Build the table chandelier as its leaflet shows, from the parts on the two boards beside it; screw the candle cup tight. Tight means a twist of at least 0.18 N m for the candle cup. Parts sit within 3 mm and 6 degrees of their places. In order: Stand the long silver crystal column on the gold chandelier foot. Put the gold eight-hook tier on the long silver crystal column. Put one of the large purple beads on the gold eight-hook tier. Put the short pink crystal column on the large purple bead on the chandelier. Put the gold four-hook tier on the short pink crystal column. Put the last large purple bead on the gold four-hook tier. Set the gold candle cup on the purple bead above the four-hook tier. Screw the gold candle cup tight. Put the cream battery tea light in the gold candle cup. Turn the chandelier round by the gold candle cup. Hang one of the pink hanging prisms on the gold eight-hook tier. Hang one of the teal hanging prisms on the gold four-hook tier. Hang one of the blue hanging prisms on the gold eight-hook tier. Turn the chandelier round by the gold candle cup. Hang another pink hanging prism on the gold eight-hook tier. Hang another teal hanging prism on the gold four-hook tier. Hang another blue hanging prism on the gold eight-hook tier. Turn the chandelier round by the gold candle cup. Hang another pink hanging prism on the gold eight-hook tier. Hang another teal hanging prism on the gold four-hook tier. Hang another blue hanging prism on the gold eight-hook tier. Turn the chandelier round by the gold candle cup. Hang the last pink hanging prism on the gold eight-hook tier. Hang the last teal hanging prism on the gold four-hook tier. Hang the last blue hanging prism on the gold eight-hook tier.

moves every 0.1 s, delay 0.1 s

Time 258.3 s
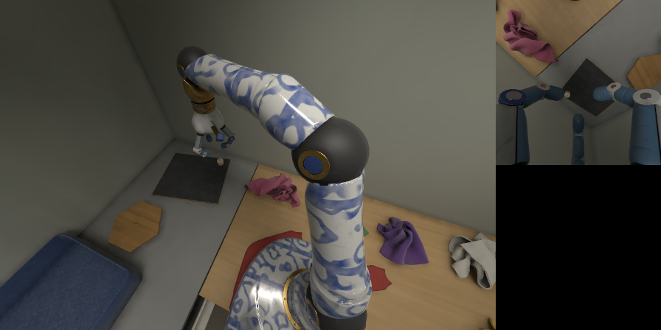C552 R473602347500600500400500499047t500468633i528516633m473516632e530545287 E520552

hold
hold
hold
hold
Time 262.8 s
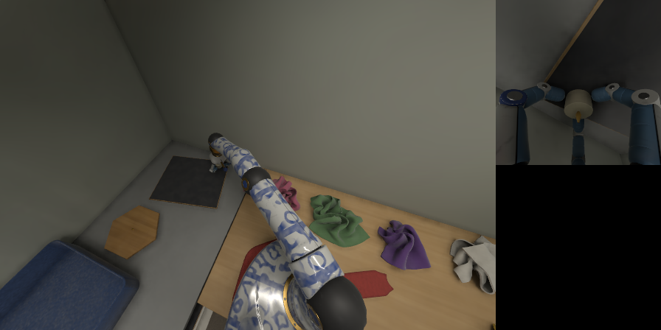C552 R459695399489598519401489498042t500470632i525514632m476514631e509616321 E520552

R503499492497500498500i501501501m499501501
R504499489495500498500i501500501
R505498488494501497500
R506498487494501497500
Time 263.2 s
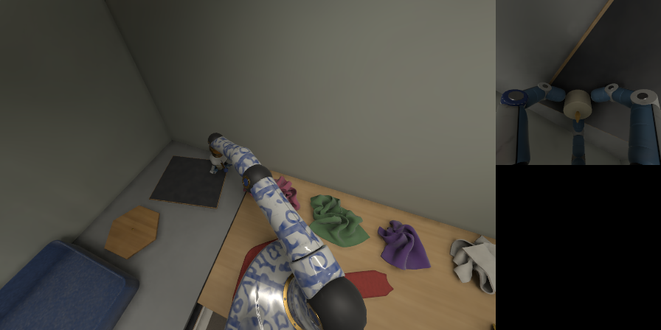C552 R460695396492599514400492499042t500471633i525515632m476515632e510613322 E520552

R506499486494500497500
R506499486494500496500
R505499486494500496500
R505499487494500497500
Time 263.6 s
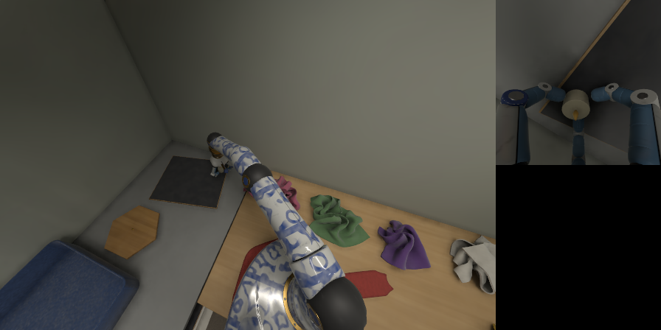C552 R463694390497600506400497500042t500471632i525514633m475515632e510612321 E520552

R504499490496500498500
R502500495497500499500
R501500497
hold
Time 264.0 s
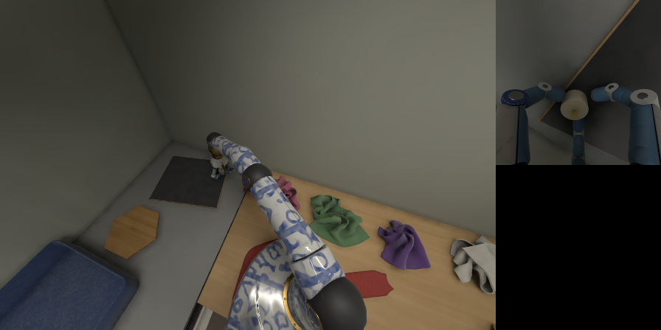C552 R464694386499600500400499500042t500471632i525514633m475515632e510611321 E520552

R501499500
Rt500503500i497499500m502498500
Rt500506500i495498500m504497500
Ri495497500
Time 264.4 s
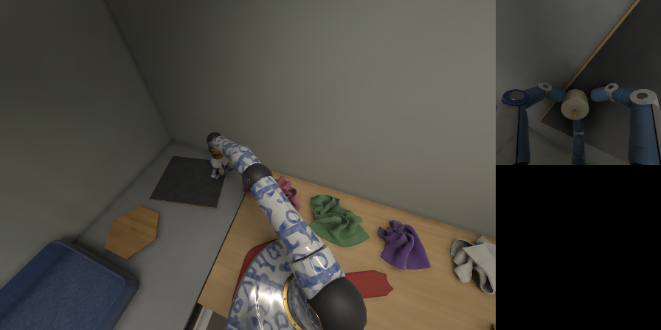C552 R464694386499600500400499500040t500472633i524514633m476514632e510611321 E520552

Rt500499500i496497500m499500500
Rt500500499i499499499m502498499
Rt500502498i497498497m505496497
Rt500504498i496498497m506496497
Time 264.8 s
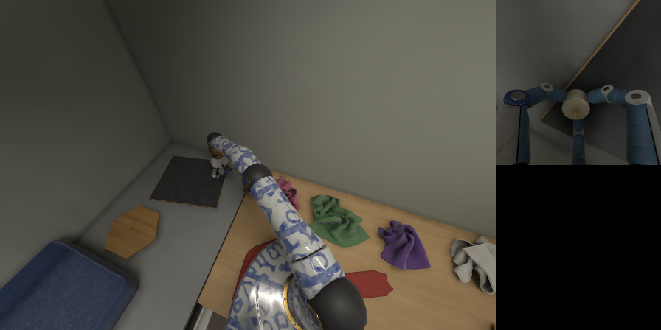C552 R464694386499600500400499500036t500473633i520511632m476514633e510611321 E520552

Rt500504498
Rt500505499m505496498
Rt500503499i499500500m503497499
hold
R500499500i499499500
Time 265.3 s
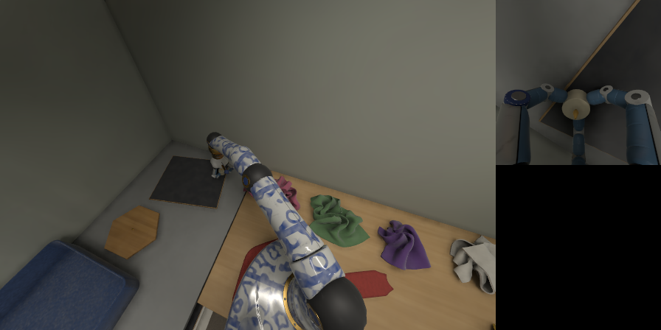C552 R464694386499600500400499500033t500474632i519511631m478514632e510611321 E520552

R500495500m504496498
R500489499
R501477497
R502465493
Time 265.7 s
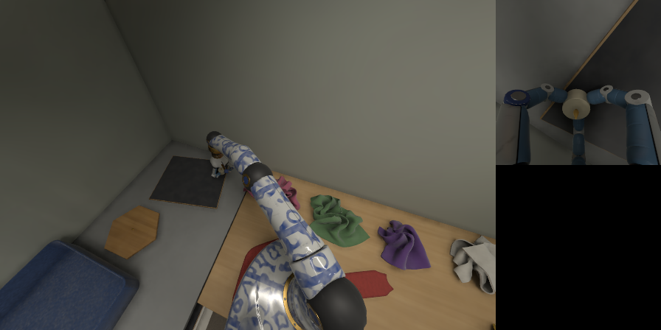C552 R464692386499600500400499500034t500474632i519511632m478514633e510609321 E520552

R503455485500500499500
R504450477
R505447472t500504499i497498499
R506446471i497498498m505495497
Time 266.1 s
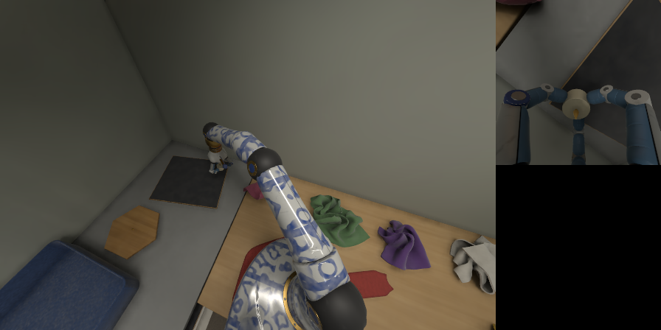C552 R465674380500600501400500500034t500474632i519511632m478514633e515588319 E520552

R506447471t500504498
R505446471
R505447472498500499500
R505447472
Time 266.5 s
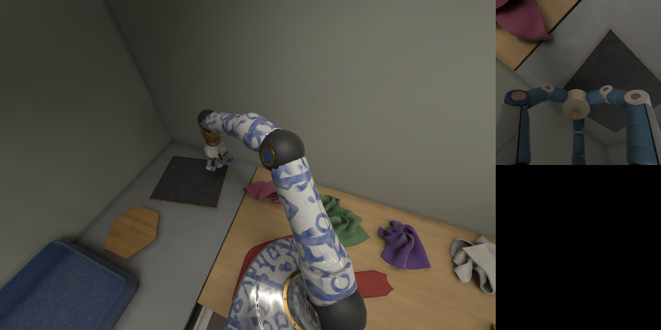C552 R468651367500600502400500500033t500474633i519510631m478514632e521566309 E520552

R505447472499499499500
R505447472
R505447472
R505447472498500499500
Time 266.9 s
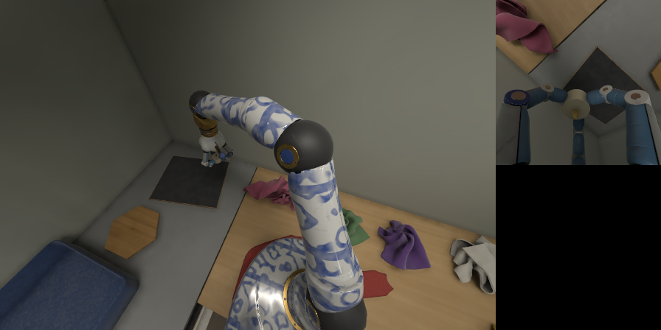C552 R470628355501600502400501499033t500474632i519510631m478514632e527552298 E520552

R505450473
R504456476
R502469484
R501483491
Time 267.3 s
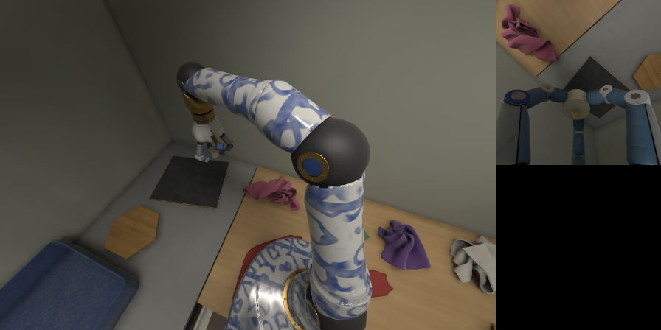C552 R473607344502600501400502499033t500474632i519510631m478514632e530544287 E520552

R500493497
Rt500503499i499499500m503496498
hold
hold
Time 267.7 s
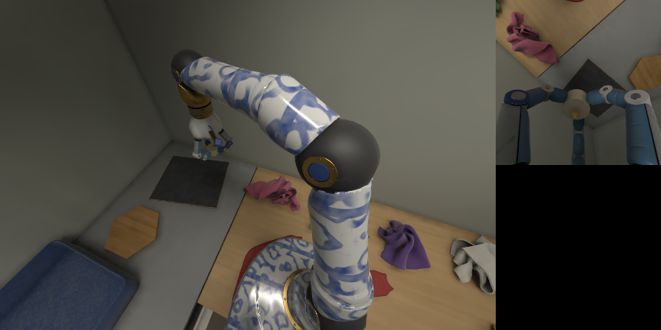C552 R473602342502600500400502499033t500474632i519510631m478514632e531543285 E520552

B497500502
B489499506
B478497513
B467494520
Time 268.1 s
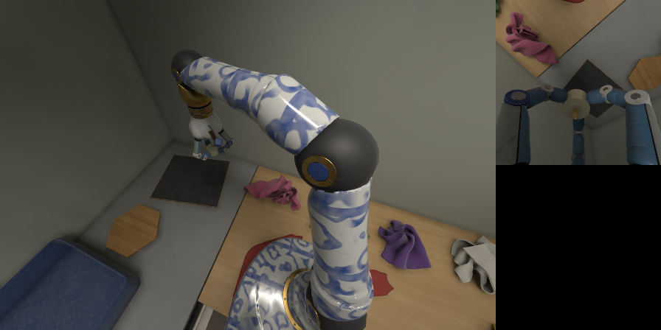C552 R473602341502600500400502499034t500474633i519510632m477513632e530543285 E520552

B457493526
B449492531
B443491535
B438489537
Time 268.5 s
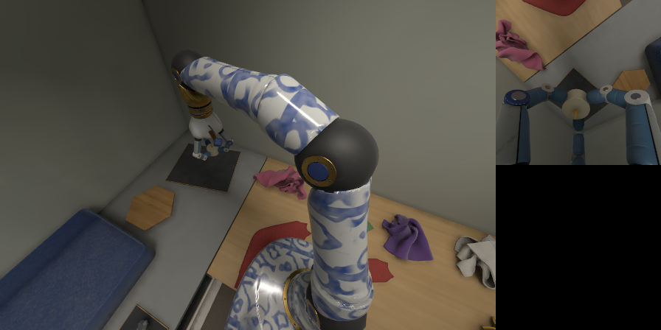C552 R473602341502600500400502499034t500474633i519510632m477513632e530543285 E520552

R501499499 B436489538
B436489539
B440490537
B444491533
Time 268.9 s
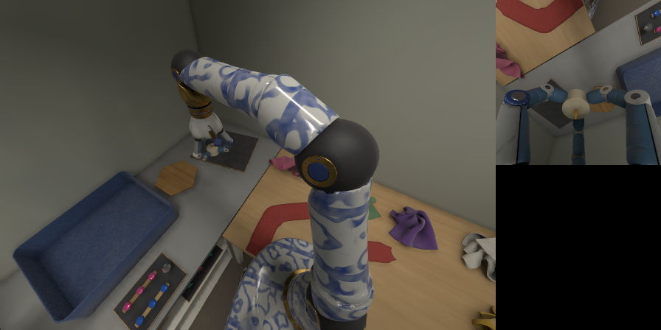C552 R473602342502600500400502499034t500474633i519510632m477513632e531543286 E520552

B452492529
B460494524
B471496517
B482497510
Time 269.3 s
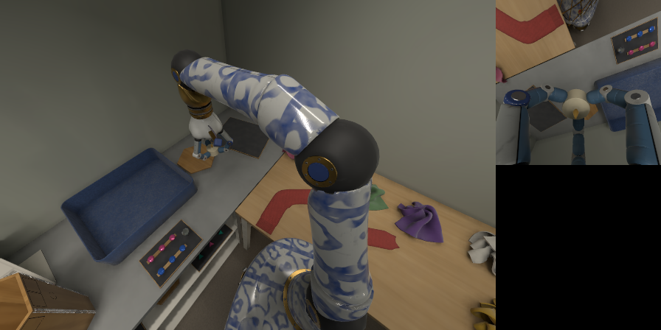C552 R473602342502600500400502499034t500474633i519510632m477513632e531543286 E520552

hold
B498502503
B496505506
B492507509
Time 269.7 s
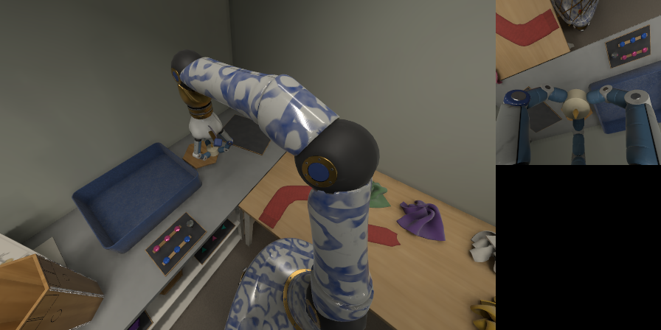C552 R473602341502600500400502499034t500474633i519510632m477513632e530543285 E520552

B490508512
B487510515
B484513519
B481516522
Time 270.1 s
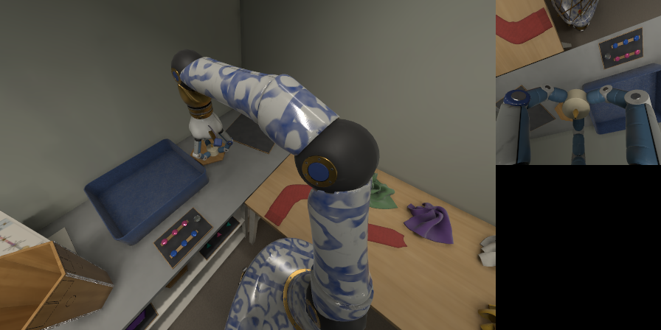C552 R473602341502600500400502499034t500474633i519510632m477513632e530543285 E520552

B478517525
B476519528
B474521531
B472522533
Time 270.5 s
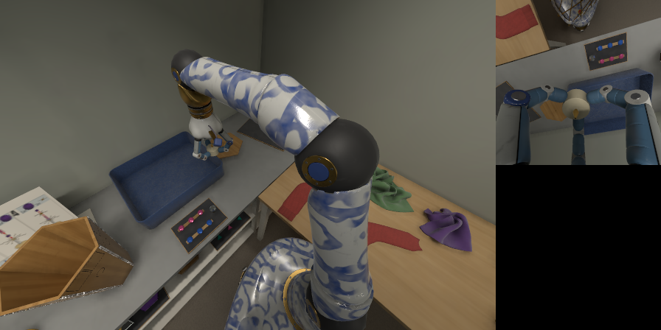C552 R473602341502600500400502499034t500474633i519510632m477513632e530543285 E520552

B470523535
B467525537
B467526538
B466526539
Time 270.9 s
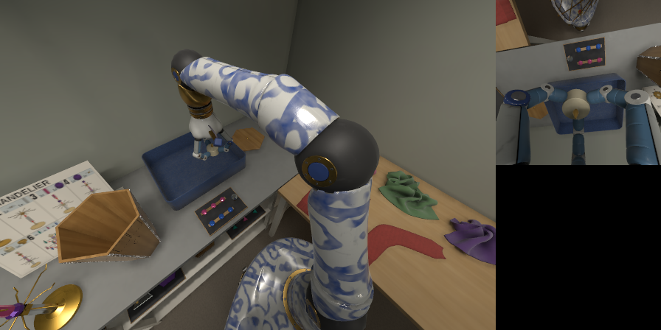C552 R473602341502600500400502499034t500474633i519510632m477513632e530543285 E520552

B464527540
B464527541
B464528542
B464528542
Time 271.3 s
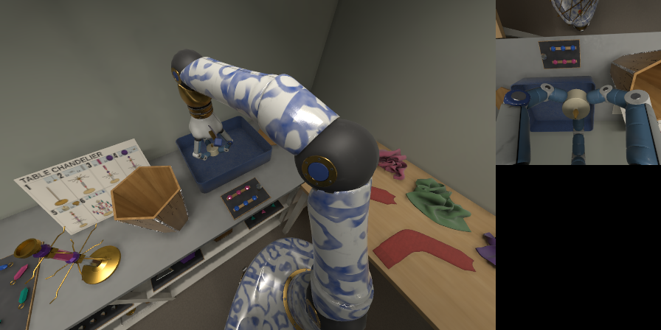C552 R473602342502600500400502499034t500474633i519510632m477513632e531543286 E520552

B463528542
B464527541
B465527540
B466526539
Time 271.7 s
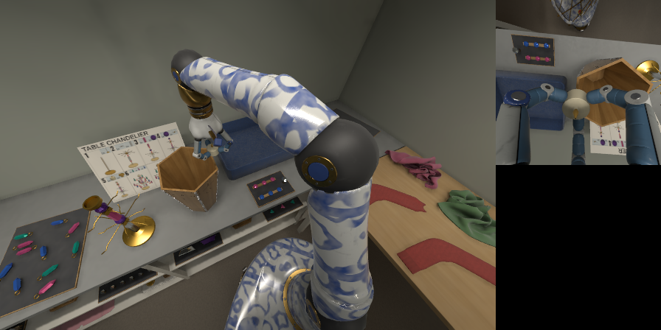C552 R473602342502600500400502499034t500474633i519510632m477513632e531543286 E520552

B467525538
B468524537
B470523534
B472522532
